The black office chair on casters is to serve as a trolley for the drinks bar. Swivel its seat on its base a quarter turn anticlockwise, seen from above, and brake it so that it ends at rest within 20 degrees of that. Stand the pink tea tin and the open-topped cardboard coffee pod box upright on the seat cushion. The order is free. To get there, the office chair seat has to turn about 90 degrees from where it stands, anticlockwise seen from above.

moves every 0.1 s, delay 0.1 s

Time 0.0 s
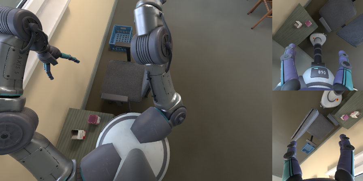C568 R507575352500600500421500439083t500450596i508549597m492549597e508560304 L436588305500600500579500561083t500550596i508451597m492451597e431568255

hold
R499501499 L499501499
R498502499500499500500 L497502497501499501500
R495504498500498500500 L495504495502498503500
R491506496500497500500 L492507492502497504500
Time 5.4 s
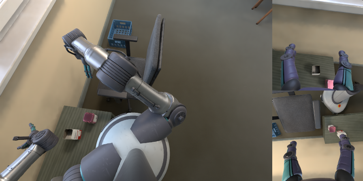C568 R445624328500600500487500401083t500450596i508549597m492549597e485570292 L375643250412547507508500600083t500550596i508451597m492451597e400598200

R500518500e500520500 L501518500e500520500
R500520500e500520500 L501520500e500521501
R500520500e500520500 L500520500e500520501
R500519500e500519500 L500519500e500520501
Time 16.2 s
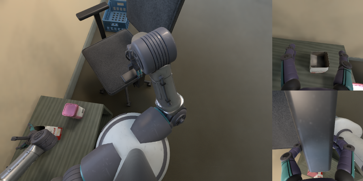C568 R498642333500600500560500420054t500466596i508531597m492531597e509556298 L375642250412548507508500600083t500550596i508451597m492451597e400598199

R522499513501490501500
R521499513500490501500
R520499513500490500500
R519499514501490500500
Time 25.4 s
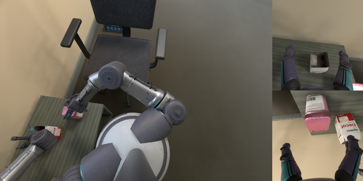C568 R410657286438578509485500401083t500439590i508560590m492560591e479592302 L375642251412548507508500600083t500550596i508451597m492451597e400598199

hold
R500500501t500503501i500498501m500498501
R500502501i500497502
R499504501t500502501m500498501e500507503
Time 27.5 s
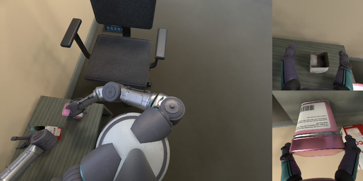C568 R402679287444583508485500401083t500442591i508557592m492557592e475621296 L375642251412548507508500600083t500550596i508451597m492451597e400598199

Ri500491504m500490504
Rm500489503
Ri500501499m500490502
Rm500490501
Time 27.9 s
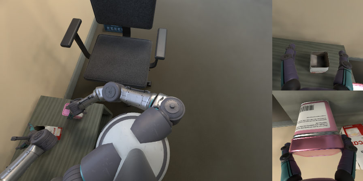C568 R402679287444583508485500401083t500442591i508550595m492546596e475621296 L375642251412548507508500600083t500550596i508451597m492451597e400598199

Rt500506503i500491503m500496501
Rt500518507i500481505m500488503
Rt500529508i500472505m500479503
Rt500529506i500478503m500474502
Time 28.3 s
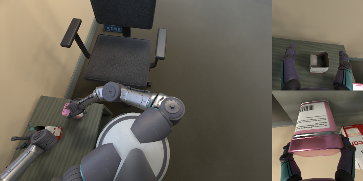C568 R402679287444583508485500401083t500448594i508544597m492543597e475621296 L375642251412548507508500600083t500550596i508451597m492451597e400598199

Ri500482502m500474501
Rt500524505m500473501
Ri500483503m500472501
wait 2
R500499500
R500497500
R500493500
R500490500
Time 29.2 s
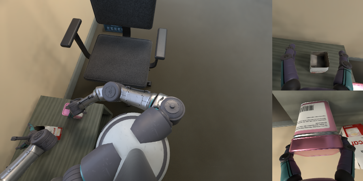C568 R402678287445583508485500401080t500451595i508542597m492542597e475620297 L375642251412548507508500600083t500550596i508451597m492451597e400598199

R500488500t500522505i500482503m500471501
R500487500
R500488500
R500490500
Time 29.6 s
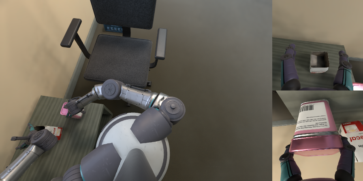C568 R402673287444583508485500401080t500451595i508542597m492542597e475616298 L375642251412548507508500600083t500550596i508451597m492451597e400598199

R500494499
R500497500
hold
hold
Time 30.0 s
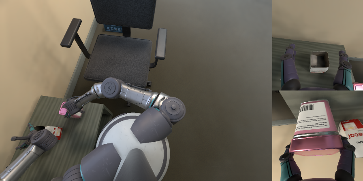C568 R402671287445583508485500401080t500451595i508542598m492542597e475615299 L375642251412548507508500600083t500550596i508451597m492451597e400598199

R502497501
R503494502500501500500
R505490504t500521505m500470501
R506485506500502500500
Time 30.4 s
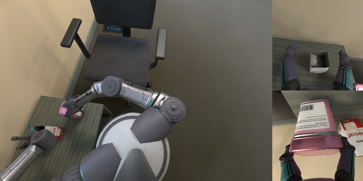C568 R402670288445583509484500401080t500451595i508542598m492542597e476614300 L375642251412548507508500600083t500550596i508451597m492451597e400598199

R509481509500503500500e507488515
R511479513500503500500
R513480516500503500500
R514483517500505500500
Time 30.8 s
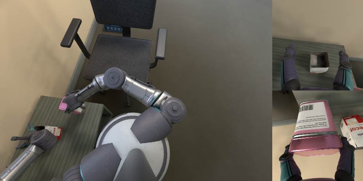C568 R407661293445583511480500402080t500450594i508541598m492542597e480607308 L375642251412548507508500600083t500550596i508451597m492451597e400598199

R516487519500508500500
R518491522500512500500
R519493523500514500500
R520494523500514500500e514494514
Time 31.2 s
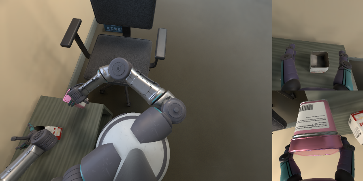C568 R414657302447583519467500406080t500450594i508541598m492542597e484602313 L375642251412548507508500600083t500550596i508451597m492451597e400598199

R521494523500513500500
R522494524500513500500
R522494524500514500500t500521505i500484502
R522494524500514500500
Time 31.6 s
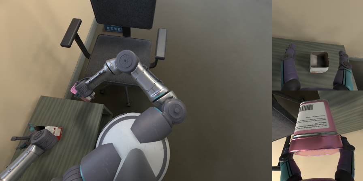C568 R423655312452583529448500414080t500450594i508541598m492542598e491599319 L375642251412548507508500600083t500550596i508451597m492451597e400598199

R522495525500513500500e517495511
R522496526500514500500e517498511
R521497526500514500500e517499510
R521498526500513500500
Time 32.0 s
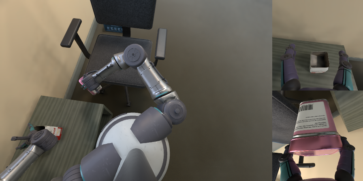C568 R432653324459583538431499427080t500449594i508540598m492541598e498597324 L375642251412548507508500600083t500550596i508451597m492451597e400598199

R521498525500513499500
R521497525500513499500
R521497526501513500500
R522499526501512500500e517501507
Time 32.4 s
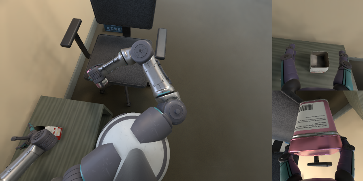C568 R442652337469583546417500444080t500449594i508540598m492541598e506595328 L375642251412548507508500600083t500550596i508451597m492451597e400598199

R522500526500512500500
R522500527500512500500
R523499528500512500500t500520505i500486502m500470500
R524499528500512500500
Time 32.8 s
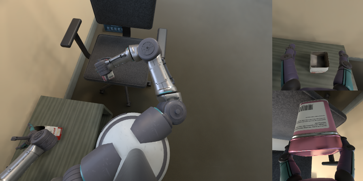C568 R452653349478583551408500460080t500449594i508540598m492541598e513596330 L375642251412548507508500600083t500550596i508451597m492451597e400598199

R524499527500512500500e516502504
R523499526500511500500e515504504
R522500526500511500500
R521502525500512500500
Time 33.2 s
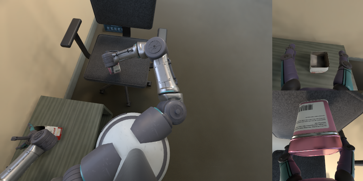C568 R461653360486583554403500474080t500449594i508540598m492541598e518597332 L375642251412548507508500600083t500550596i508451597m492451597e400598199

R520503525501512500500
R519503525501512500500
R519503524500512500500
R518503522500511500500
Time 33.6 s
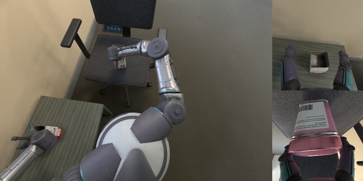C568 R469655371496583556400500492080t500449594i508540598m492541598e521598332 L375642250412548507508500600083t500550596i508451597m492451597e400598199

R517503520500511500500e503508501
R515504518500511500500
R513507515500509500500
R510512512500506500500
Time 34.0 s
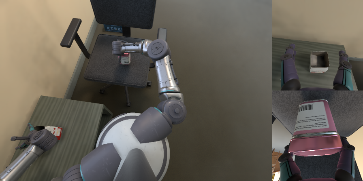C568 R477657381505583556401500510080t500449594i508540598m492541598e521601333 L375641251412548507508500600083t500550596i508451597m492451597e400598199

R507515509500504500500
R505515506501503500500
R503511504
R502506502500501500500
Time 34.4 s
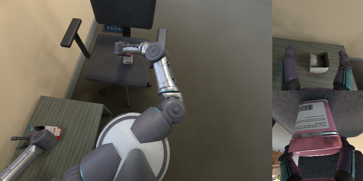C568 R480663384508583556401500515080t500449594i508540598m492541598e520604333 L375641251412548507508500600083t500550596i508451597m492451597e400598199

R501502501
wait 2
R500501500
R500502500
R500503500
R500504500
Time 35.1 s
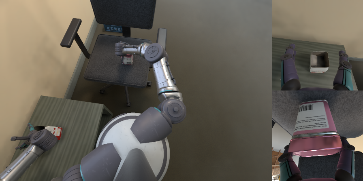C568 R480664384508583556401500515080t500449594i508539598m492541598e519606333 L375641251412547507508500600083t500550596i508451597m492451597e400598199

Rt500519505i500487502m500470500
R500505501
hold
hold
R501502501t500515505i500491502m500478502
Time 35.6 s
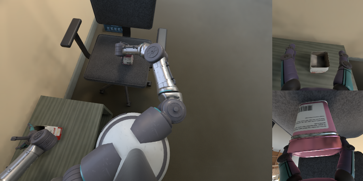C568 R479665384508583556401499515080t500448593i508539598m492540598e519606333 L375641251412547507508500600083t500550596i508451597m492451597e400598199

R501500501t500505502i500497501m500493501
R501500501t500499500i500501500m500500501
Rm500501500
hold
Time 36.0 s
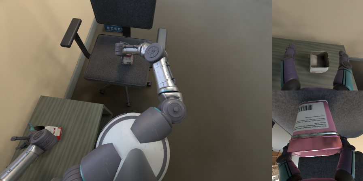C568 R480664384508583556401499515083t500446592i508541597m492543598e519606333 L375641251412548507508500600083t500550596i508451597m492451597e400598199

Rt500501501i500500501m500499501
Rt500499501i500502501m500501501
Rt500498500i500508499m500506499
Rt500497499i500513496m500511496
R500500500t500496497i500516492m500515492
R500498499i500515490m500511493
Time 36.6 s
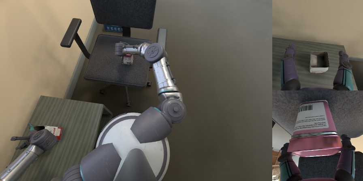C568 R480665384508583555401500515083t500440590i508553595m492552596e519606333 L375641251412548507508500600083t500550596i508451597m492451597e400598199

R499494497t500498498i500507495m500506496
R497489492t500501500i500500499
R496484489t500501501
R496479486
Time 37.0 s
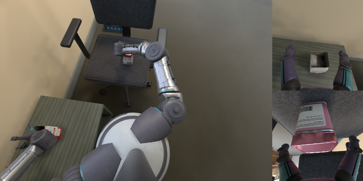C568 R479660381508583555401500515083t500439589i508561590m492560590e521602333 L375641251412548507508500600083t500550596i508451597m492451597e400598199

R498475485500499500500t500501501i500499501m500499500e510486500
R503472485500497500500e518484499
R508470486500494500500e523483498
R511469487500492500500e525484497
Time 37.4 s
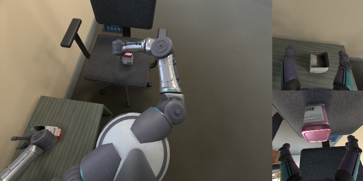C568 R480649375506583556401500510083t500440589i508560591m492559590e528595333 L375642251412548507508500600083t500550596i508451597m492451597e400598199

R512468488500491500500e526486496
R513468488500491500500
R514468488500491500500
R517467489500491499500
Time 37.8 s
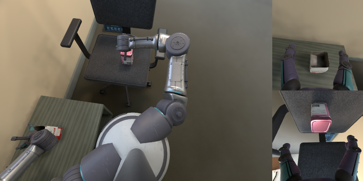C568 R485637370499583556400500498083t500440589i508560591m492559590e537591331 L375642251412548507508500600083t500550596i508451597m492451597e400598199

R519467491500491499500
R519469492499492500500
R519471493499493500500
R517476495500494500500
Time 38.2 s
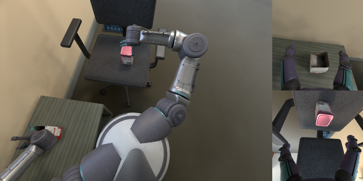C568 R493623366492583555401500486083t500440589i508560591m492559590e548587327 L375642251412548507508500600083t500550596i508451597m492451597e400598199

R514482498500495500500
R510489499500497500500
R506493499500498500500
hold
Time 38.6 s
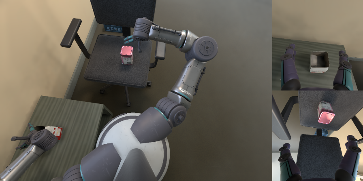C568 R498616365488583555402500479083t500440589i508560591m492559590e555587324 L375642251412547507508500600083t500550596i508451597m492451597e400598199

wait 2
Lt500501499i500499499m500499499
Lt500508496i500492496m500492496
Lt500516490i500484490m500484490
Lt500520485i500479485m500479485
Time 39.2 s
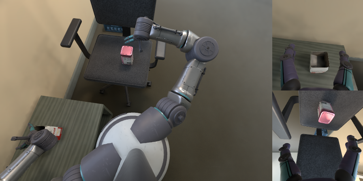C568 R498615365488583555402500479083t500440589i508560591m492559590e556587324 L375642251412548507508500600083t500555594i508447595m492447595e400598199

Lt500515486i500483486m500483486
Lt500509491i500490491m500490491
hold
hold
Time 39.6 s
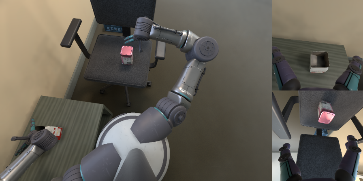C568 R498615365488583555402500479083t500440589i508560591m492559590e556587324 L375642251412548507508500600083t500572579i508428581m492428581e400598199

hold
L501502501500499501500t500496503i500503503m500503503
L503505502t500493507i500507506m500507506
L506511503t500491508i500510508m500510508
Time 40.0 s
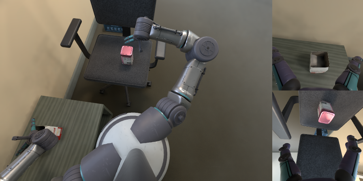C568 R498615365488583555402500479083t500440589i508560591m492559590e556587324 L376643251412547506507500600083t500568584i508430583m492430583e399597201

L507516504t500494505i500511508m500511508
L508521506500500501500t500497502i500505503m500505503
L508526506500499502500i500504503m500504503
L507529504501499502500i500504503m500504503
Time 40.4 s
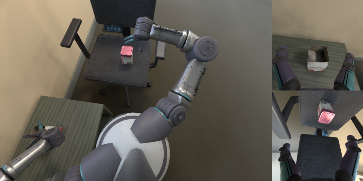C568 R498615365488583555402500479083t500440589i508560591m492559590e556587324 L379652253411545506507501600083t500562589i508439590m492439590e397599211

L506530502501499502500t500497502i500503502m500503502
L503531501500499502500
L501530501t500497502
L497526501
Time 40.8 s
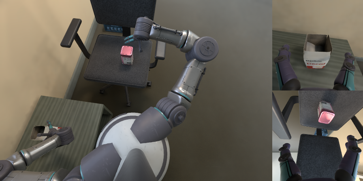C568 R498615365488583555402500479083t500440589i508560591m492559590e556587324 L381665254410543505505500600083t500559591i508442592m492442592e396606222

L492522501
L489518501
L488514500
L491509499
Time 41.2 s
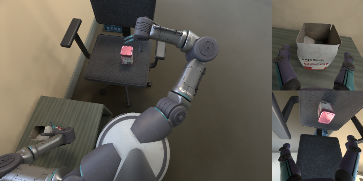C568 R498615365488583555402500479083t500440589i508560591m492559590e556587324 L377673254410543505505500600083t500558591i508442592m492442592e397610224

L495505500
L497502500
L499501500
hold
